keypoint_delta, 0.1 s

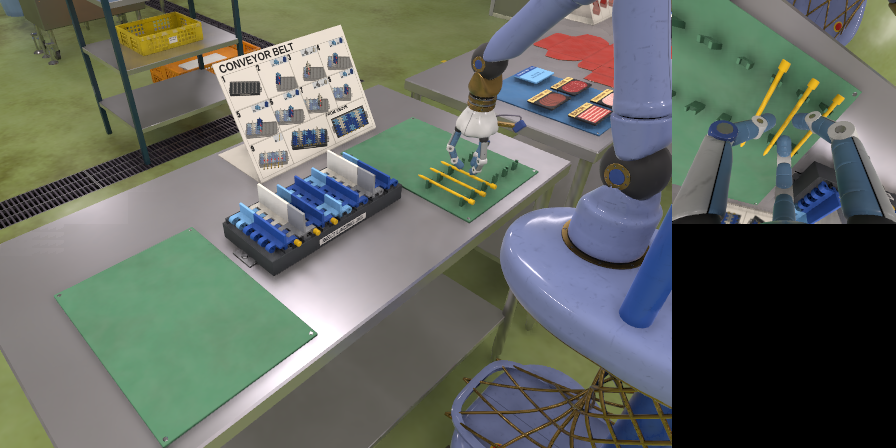R 314 655 1046, -1 100 -1, -72 -1 -69, 23, tips 0 -19 146, 17 10 146, -17 10 146. Base. Camera 725, 0 62 78, 100 0 0

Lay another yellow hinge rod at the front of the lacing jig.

R513512512505500505499501499t500500500i500500500m500500500 B500500500
